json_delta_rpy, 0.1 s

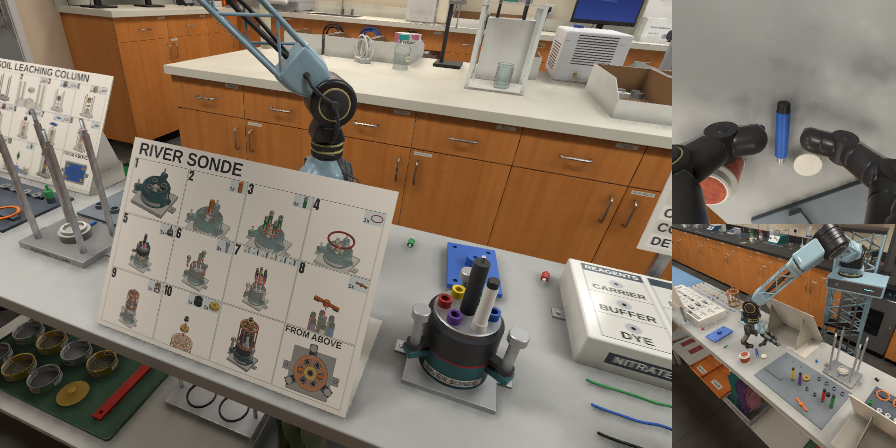R 686 -339 42, 0 -1 -100, -69 72 -1, 27, tips 0 -26 158, 30 124 157, 0 24 160, -30 125 157. Base. Camera 3 -413 480, 86 6 -51, 11 -99 6

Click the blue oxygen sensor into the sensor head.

{"arm": {"position": {"x": -0.4, "y": -0.3, "z": -2.1}}}
